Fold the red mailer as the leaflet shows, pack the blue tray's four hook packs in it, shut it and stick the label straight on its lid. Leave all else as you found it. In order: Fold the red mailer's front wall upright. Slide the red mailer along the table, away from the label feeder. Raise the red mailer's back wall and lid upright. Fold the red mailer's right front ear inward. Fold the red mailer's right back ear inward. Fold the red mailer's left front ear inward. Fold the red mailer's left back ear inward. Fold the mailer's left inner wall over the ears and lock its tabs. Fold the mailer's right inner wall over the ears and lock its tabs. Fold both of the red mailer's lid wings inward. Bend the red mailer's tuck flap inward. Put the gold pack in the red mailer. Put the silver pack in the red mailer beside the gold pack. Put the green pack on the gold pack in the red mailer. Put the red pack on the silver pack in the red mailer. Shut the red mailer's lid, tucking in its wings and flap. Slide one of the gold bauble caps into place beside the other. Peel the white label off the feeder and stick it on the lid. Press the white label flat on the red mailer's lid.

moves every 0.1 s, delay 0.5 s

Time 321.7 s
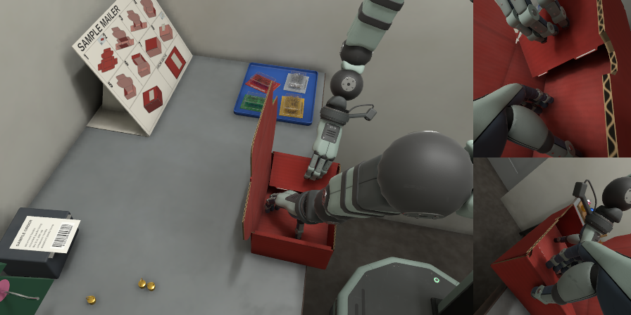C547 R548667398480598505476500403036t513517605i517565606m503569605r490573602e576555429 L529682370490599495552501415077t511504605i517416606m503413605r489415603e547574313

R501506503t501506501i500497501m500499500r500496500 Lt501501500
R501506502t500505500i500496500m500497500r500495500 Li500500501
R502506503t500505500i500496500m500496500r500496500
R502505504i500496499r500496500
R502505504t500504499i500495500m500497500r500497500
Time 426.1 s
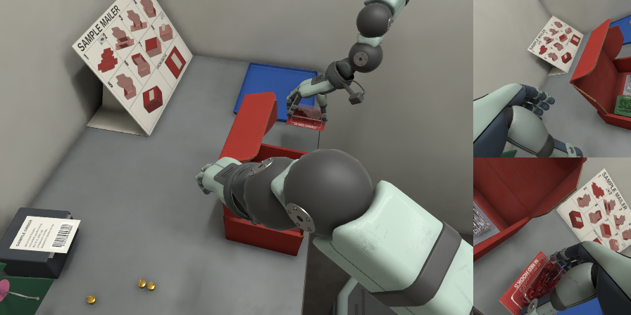C547 R543653427500600500403500525073t513495605i517583606m503579606r489579603e596567467 L499612333508598518565509425070t512502605i518420605m503419605r489419602e559577265

R493500468
R491500469
R484501474e486507474
R476504480
R473505484
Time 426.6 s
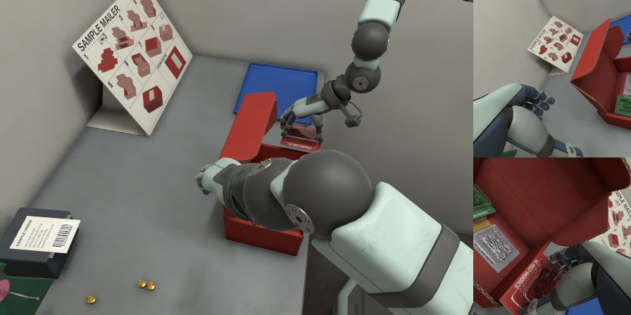C547 R538654409500600500403500525073t513495605i517583606m503579606r489579602e582568452 L499612333508598518565509425070t512502605i518420605m503419605r489419602e559577265

R475506487
R485511493
R494515500
R498518503
R499518503
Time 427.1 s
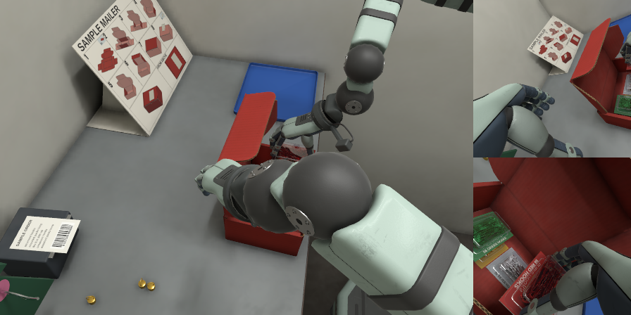C547 R528656395501600500403501526073t513495605i517583606m503579606r489579602e574570438 L499612333508598518565509425070t512502605i518420605m503419605r489419602e559578265

R498518502t498512502i500497501r500496500
R498518501
R500515500
R501511500
R502510501e501511499
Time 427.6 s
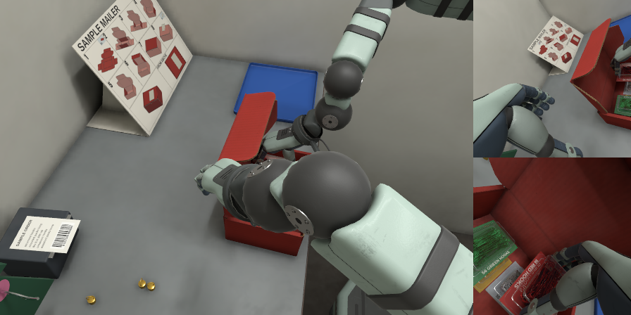C547 R521663393501600500403501525073t513495605i517583606m503579606r489579602e573576434 L499612333508598518565509425070t512502605i518420605m503419605r489419602e559578265

R502511501 Le499496501
R502506501
hold
R502502500
hold
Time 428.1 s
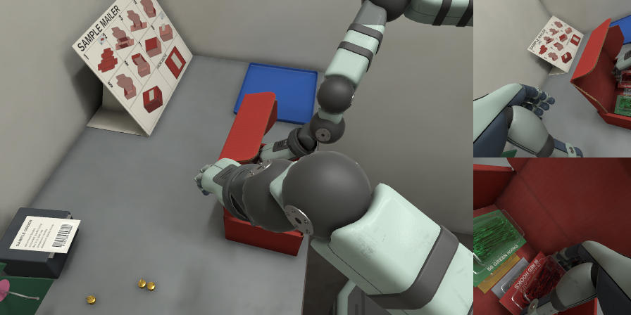C547 R520672393500600500403500525073t512495605i517583606m503579606r489579602e573581432 L499612333508598518565509425070t512502605i518420605m503419605r489419602e559578265

Rt500517502i500494501r501495501
Rt501532501i500486502m500489499r501493501
Rt502545497i500478502m500485498r501492500
R502502501i500478502
Rt501533500i500484502m500489499r500495500
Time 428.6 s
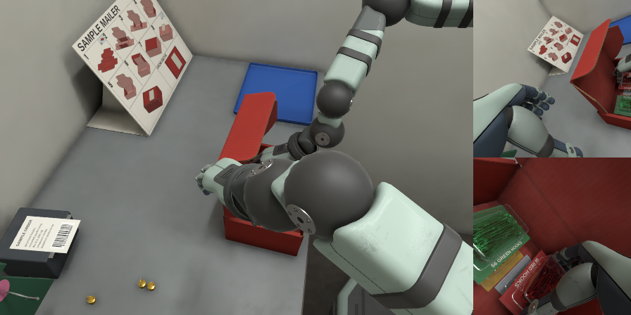C547 R521674393500600500403500526074t512495605i517583606m503579606r489578602e573582432 L499612333508598518565509425070t512502605i518420605m503419605r489419602e559577265

Rt500510501i500495501m500496500r500498500
Rt500499500i500501500m500501500r500501500
Rt500499500
Rt500499500i500502499m500502500r500502500
hold
Rt500499500m500503500r500503500
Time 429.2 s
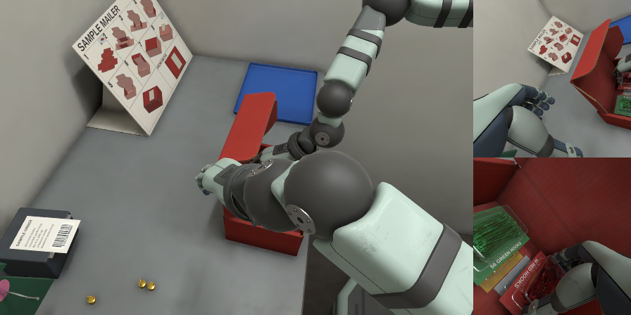C547 R520673393499600500403499526071t512497605i517582606m503578606r489578603e573582432 L499612333508598518565509425070t512502605i518420605m503419605r489419602e559577265

Rt500499500m500504500r500504500
hold
hold
hold
Ri500502500
R502498500
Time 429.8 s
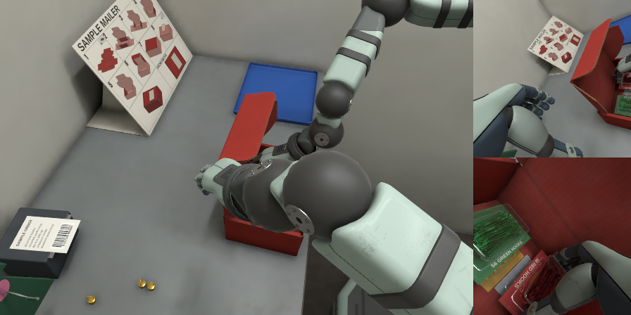C547 R521674393500600500403500526080t512490604i517584606m503582606r489582603e573582432 L499612333508598518565509425070t512502605i518420605m503419605r489419602e559577265

R503490501t500502501
R503480502
R504475502t500499500i500502500m500504500r500505500
R506474502i500503499m501506499r500506500e501487508
R515476506
R524479511
R528480515t501499500i501503499m500501500r500501499
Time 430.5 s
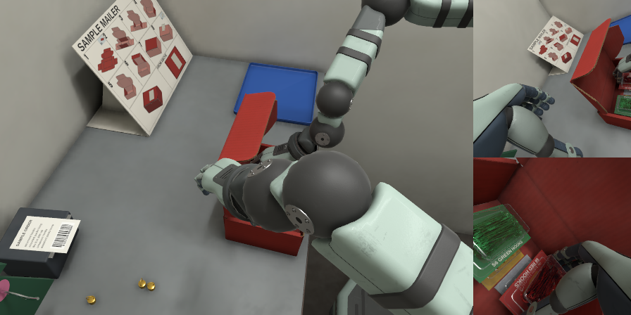C547 R521671393500600500403500525080t512491604i517585605m503584606r489583603e573579433 L498612333508598518565509425070t512502605i518420605m503419605r489419602e559577265

R528481515
R518488510
hold
hold
hold
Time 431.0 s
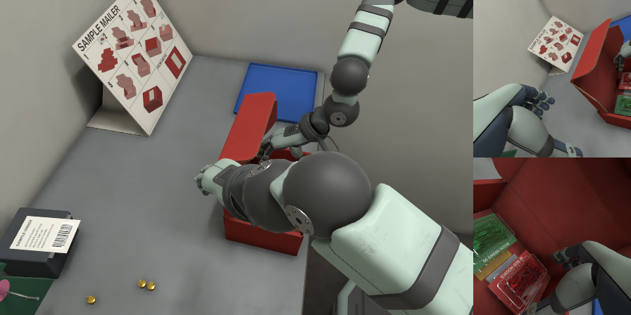C547 R529659396500600500403500525080t512490603i517586605m504589605r489589603e576571441 L498612333508598518565509425070t512502605i518420605m503419605r489419602e559577265

hold
hold
R502499501
R502499502
hold
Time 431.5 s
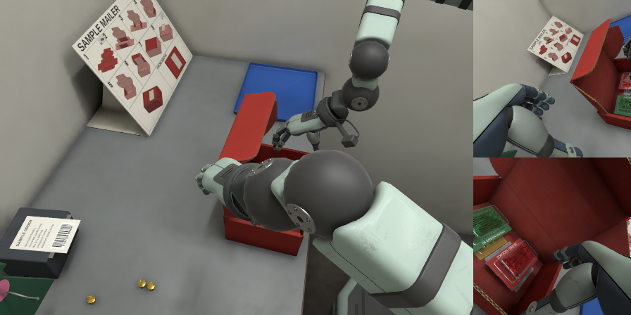C547 R534655400500600500403500525080t513490603i518588605m503590605r489590602e577569444 L498612333508598518565509425070t512502605i518420605m503419605r489419602e559577265

hold
hold
R505488510499495500500
R508476520498490500500t500501500i500501500m500499500r501499500
R509471525497489501500e532487544
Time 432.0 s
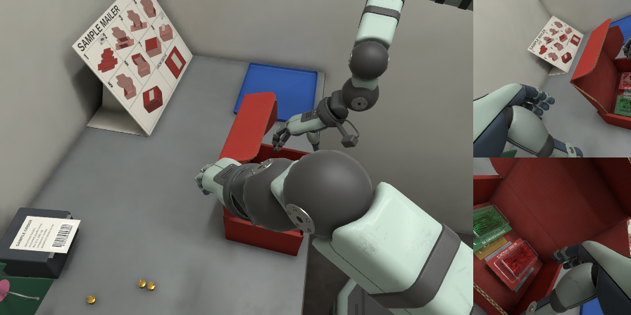C547 R535655400500600500403500525080t513490603i518588605m503590605r489590602e578569444 L499612333508598518565509425070t512502605i518420605m503419605r489419602e559577265

R509472526497489501500i499500500m500498500
R509472525497488500500m500499500
R509471522498488500500i500499500m500499500r500499500
R509471521498488500500
R506472520498488500500t500501500
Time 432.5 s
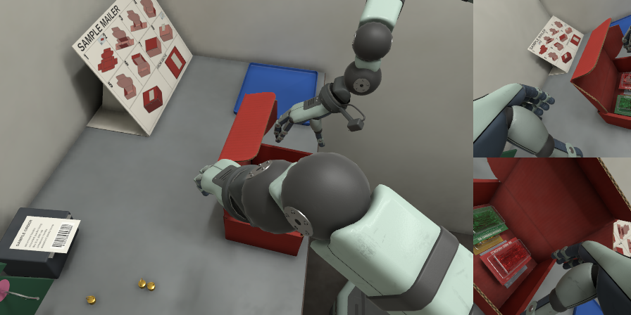C547 R537647407500600498401500514080t513490603i518588605m503589605r490589602e586564457 L499612333508598518565509425070t512502605i518420605m503419605r489419602e559577265

R494476514498488500500m500499500
R481481507498487499500r500499500
R475483503499486499500t500501501
R474483501499485500500i500499501m500499500e490499493
R475482501499485500500
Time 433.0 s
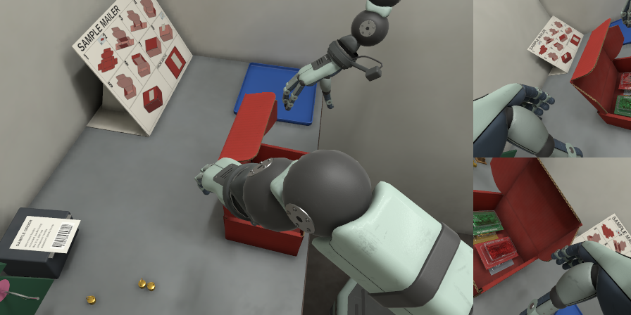C547 R541632419500600493400500492080t513491603i518587605m503588605r490588602e607559473 L499612333508598518565509425070t512502605i518420605m503419605r489419602e559577265

R476481502499486500500
R475480503499486500500
R476482504499487500500
R485489502499492500500
R496496500
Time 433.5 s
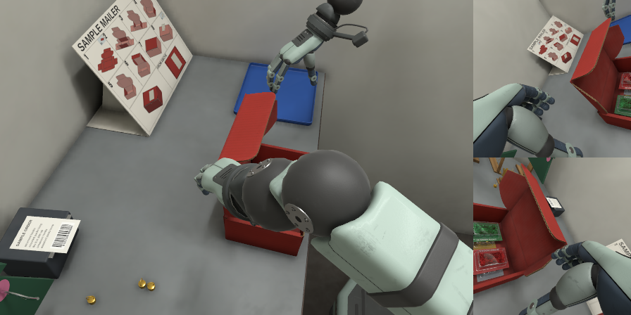C547 R528622421504600491406501466080t513492604i518587605m503587605r490587602e605557472 L498612333508598518565509425070t512502605i518420605m503419605r489419602e559578265

hold
hold
R496501498500499500500 L500501511498503500500t501501500i500498500m500499500r500498500e493491511
R490502494500499499500e485502488 L496505522497506499500t501502500m500498500
R487505492500499498500 L492507527497506499500t500502500i500498500r500498500e483491529
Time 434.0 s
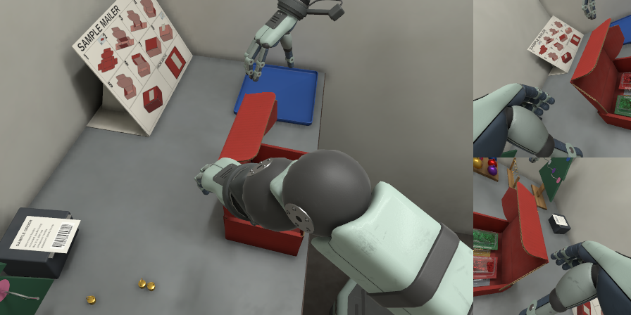C547 R518615422506599491414500449080t513492604i518586605m503587605r490587602e599554466 L498612333508598518565509425070t512502605i518420605m503419605r489419602e559578265

R488506493500498498500e484506485 L492509527496506498500t500502500i500499500
R488502493500498499500 L493504528496506499500t500502500i500498500m500498500r500498500
R491504494500499498500 L497506528496506499500
R489501494500499499500 L496502528497506500500t500502500i500498500m500498500r500497500
R489504493500498499500 L495506528497506499500
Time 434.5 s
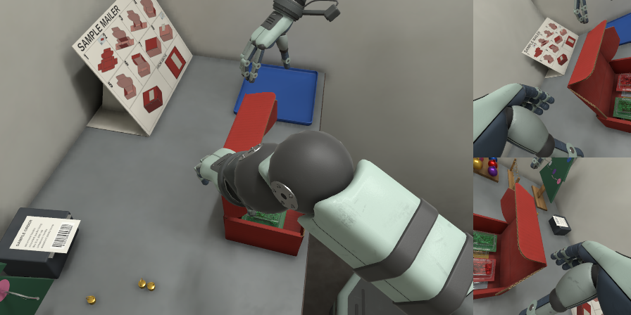C547 R515617420508599491414502448080t513492604i518586605m503587605r490587602e595554463 L497615341511598514560505420074t513504605i518418605m503417605r489417602e555575272

R489504493500498499500 L493506528497506499500t500502500i500498500m501498500r500498500
R490505494500499499500 L494507526497506499500
R495511497 L498511516498504500500
R501517499 L502517504m500499500
R504519499500500500500 L504521497
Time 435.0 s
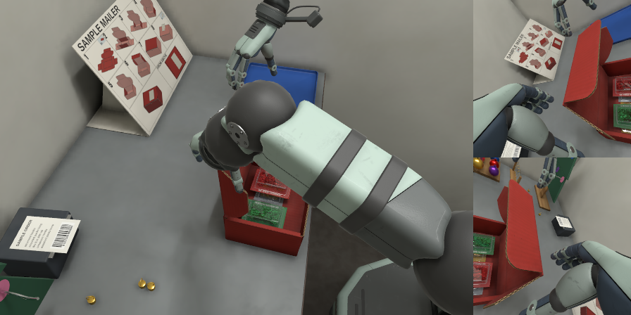C547 R508619417511599491416504445080t513492604i518586605m503587605r490587602e588555456 L493618356514599506550498414079t512507604i518415605m503415605r489414602e548571292

R504521498 L504521496
R503521498 L503522497
R503521499 L503520499
R502512500 L503512500
R502504500
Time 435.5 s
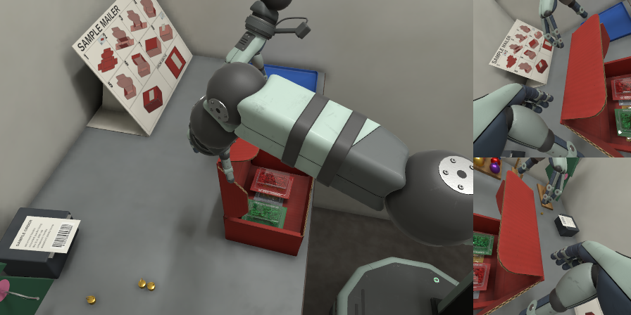C547 R505626416512599491417505444080t513492604i518586605m503587605r490587602e584559453 L491625363515599502545495411081t513508604i518413605m504413605r489414602e547571302

hold
hold
hold
hold
R501499499
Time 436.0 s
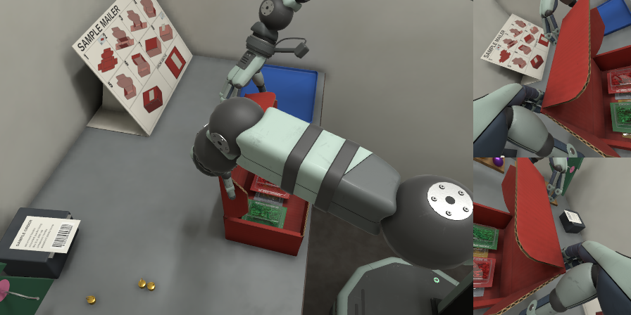C547 R506634415512599491417505445080t513492604i518586605m503587605r490587602e584563453 L492634362515599502545495411081t513508604i518413605m504413605r489414602e547576300

R501499498
hold
hold
R501499500
hold
R502499499t500504500i500497500m500496500r500496500 L503499500500499500500t500496500i500504500m500503500r500503500
